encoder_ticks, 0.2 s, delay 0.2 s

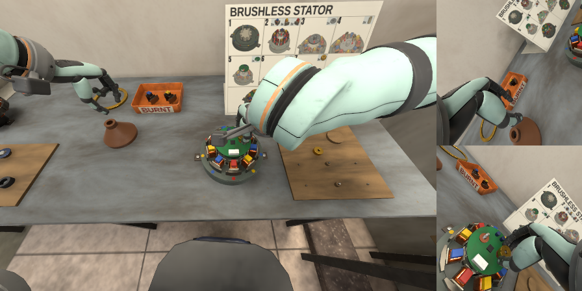R joints 116 54 -75 134 105 -108 136, 429 -38 948, -1 1 -100, 99 11 0, 18, tips 13 24 104, 20 54 106, 5 55 105. L joints 120 106 -85 132 112 -74 61, 466 273 1001, 0 0 -100, -97 26 0, 16, tips 13 -19 104, 13 -59 105, 6 -36 62. Torso joints 138. Base. Head 3 41. Camera 215 6 1230, 54 4 -84, 6 -100 -2
3372,2659,1192,3574,3247,821,3600,18,13,24,104,20,54,106,5,55,105,3416,3257,1083,3544,3326,1208,2744,16,13,-19,104,13,-59,105,6,-36,62,138,0,0,2048,2086,2518

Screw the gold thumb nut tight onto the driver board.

3726,2478,849,3423,3529,895,4021,3,15,39,99,18,44,103,5,46,102,3416,3259,1083,3546,3325,1209,2743,16,14,-19,104,13,-59,105,5,-37,62,138,0,0,2048,2086,2519
